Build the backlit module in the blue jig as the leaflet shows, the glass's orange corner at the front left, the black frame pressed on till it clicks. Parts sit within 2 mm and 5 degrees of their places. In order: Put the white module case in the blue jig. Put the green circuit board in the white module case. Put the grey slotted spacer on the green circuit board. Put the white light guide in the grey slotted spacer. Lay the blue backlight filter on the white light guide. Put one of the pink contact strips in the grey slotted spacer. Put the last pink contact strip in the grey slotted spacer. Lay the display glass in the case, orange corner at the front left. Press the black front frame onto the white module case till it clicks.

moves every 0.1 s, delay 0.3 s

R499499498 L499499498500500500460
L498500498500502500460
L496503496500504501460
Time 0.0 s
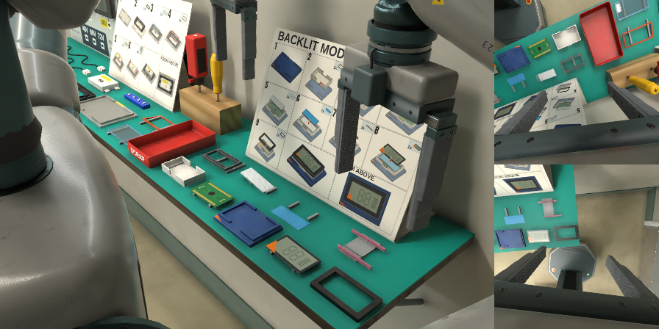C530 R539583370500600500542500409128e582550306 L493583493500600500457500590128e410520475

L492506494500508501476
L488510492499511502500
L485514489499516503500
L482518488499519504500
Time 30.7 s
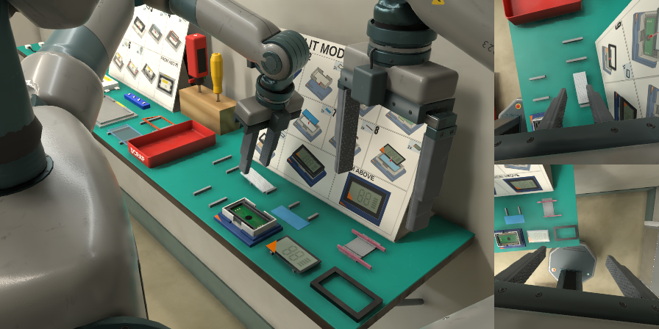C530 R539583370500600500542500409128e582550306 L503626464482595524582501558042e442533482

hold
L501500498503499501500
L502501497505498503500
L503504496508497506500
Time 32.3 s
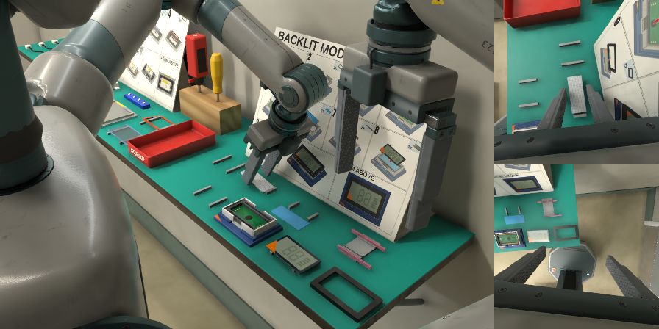C530 R539583370500600500542500409128e582549306 L504634465471588537579500562042e459532478

hold
hold
hold
hold
L499493498
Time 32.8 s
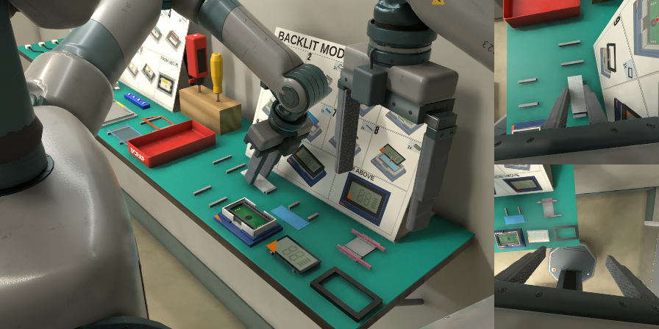C530 R539583370500600500542500409128e582549306 L504634465471588537579500562030e460532478

L499486498
L499476493499500498500
L498471486498500496500
L495475468496500494500e487489499
L492484451494499492500e493492498
L490493438493499491500e502493496
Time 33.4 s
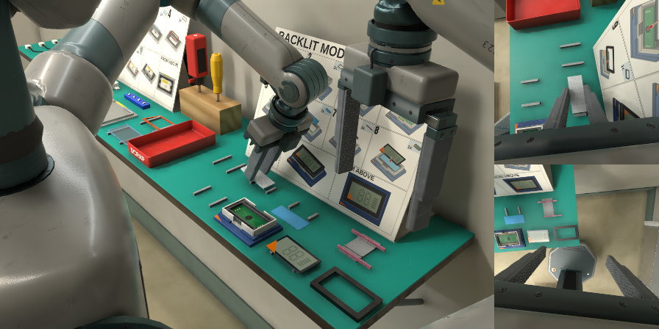C530 R539583370500600500542500409128e582549306 L504630464472589536579500562030e458530478

L490497434493499491500e509493494
L490500437493500492500e512494494
L491503445494500493500
L493507459495500494500
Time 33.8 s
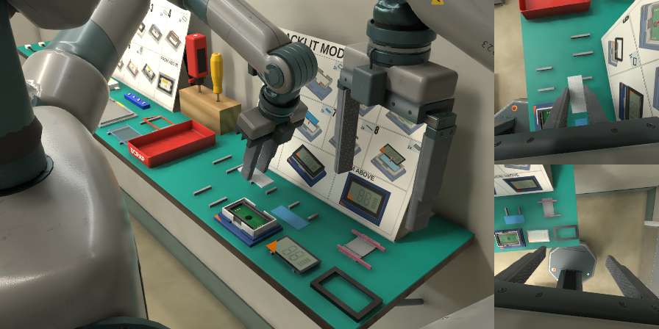C530 R539583370500600500542500409128e582549306 L501624448481593531578495562030e455525477

L496510473496500496500
L498508485497500497500
hold
hold
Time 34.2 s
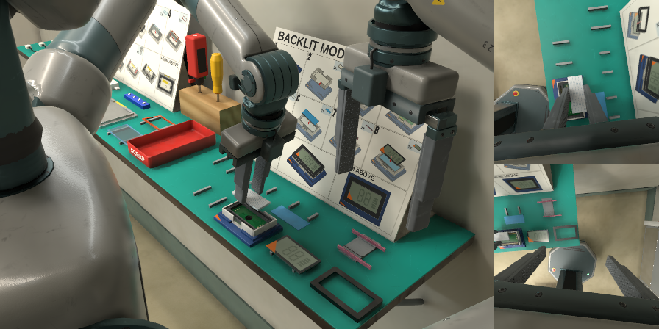C530 R539583370500600500542500409128e582550306 L499625432489596526578492562030e460524475

hold
L499503498
L499507497
L499509498
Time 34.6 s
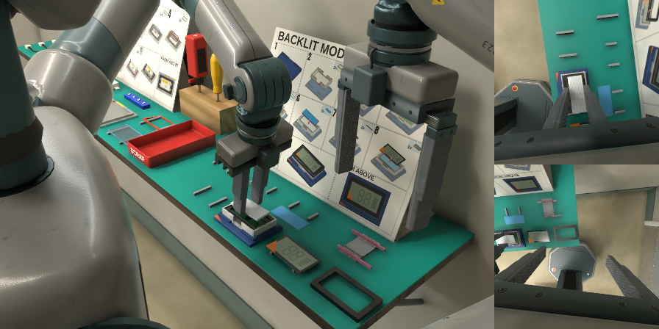C530 R539583370500600500542500409128e582550306 L499627429491597524578492562030e460525475

L499507498500499500500
L498503499
L497501499
L497500499499500502500
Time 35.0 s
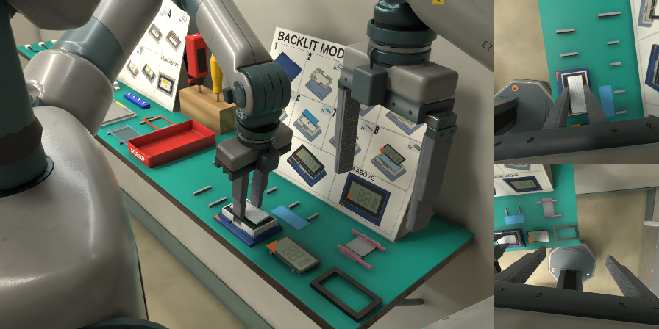C530 R539583370500600500542500409128e582550306 L499629429491597524578492562030e462526475

L499500499499501505500
L500501499499500507500
L500501498500500508500
hold
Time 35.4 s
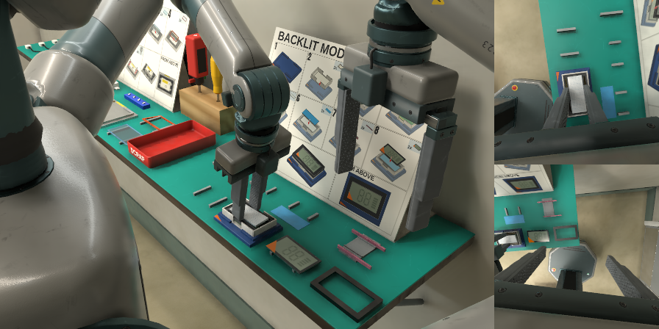C530 R539583370500600500542500409128e582550306 L498630429490597523577493563030e462526475

L500500499
L500499499e503504500
Le502504501
hold
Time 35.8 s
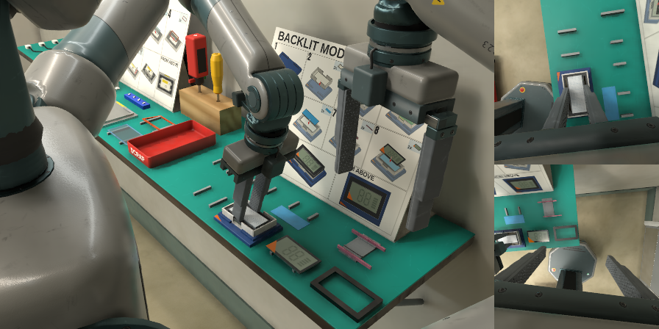C530 R539583370500600500542500409128e582550306 L498631429482596523578500563030e466526474

hold
hold
hold
L499499499500500500514
